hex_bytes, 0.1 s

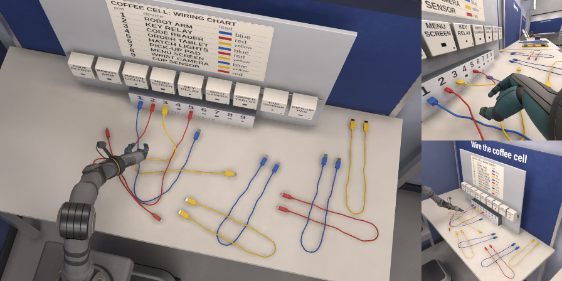R -242 1673 640, 5 65 76, 100 0 -7, 15, tips 12 20 104, 13 59 106, 5 37 62. Base. Camera 1755, 0 93 37, 100 0 0

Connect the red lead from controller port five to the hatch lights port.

8017BB8038208007E4CFE800800800800800800800800800800800800
